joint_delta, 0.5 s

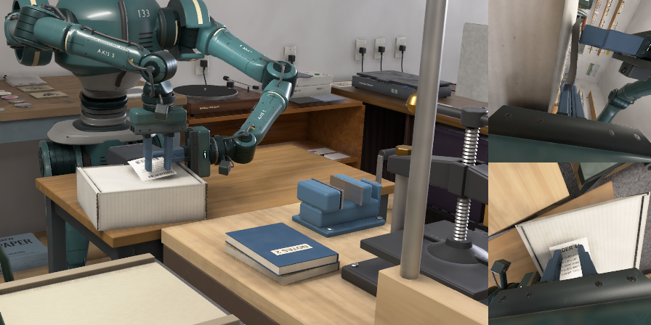R joints 99 9 -112 58 109 -78 -132, 574 -59 111, -1 0 -100, -4 -100 0, 31. L joints 67 31 -97 77 3 47 -29, 484 -31 102, -6 -100 -4, 0 -4 100, 0. Torso joints 418. Base. Camera 2058 -593 561, -86 43 -27, 44 90 4

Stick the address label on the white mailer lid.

R484498498497489512501500
